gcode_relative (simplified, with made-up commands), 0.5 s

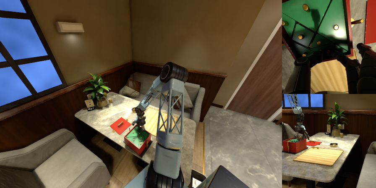R 533 -227 135, -1 2 -100, 100 -3 -1, 10, tips 0 -19 175, 30 95 176, 0 14 177, -30 96 176. Base. Camera 12 150 1001, 67 -50 -55, -60 -80 0

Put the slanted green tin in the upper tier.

G91 G1 X-0.4 Y0.4 Z7.1 A0.0 B0.0 C0.0 S14.4
M100 (thumb) 0.0 -2.2 0.3
M100 (index) 0.0 6.4 -3.2
M100 (middle) 0.0 3.3 0.4
M100 (ring) 0.0 6.8 -3.4
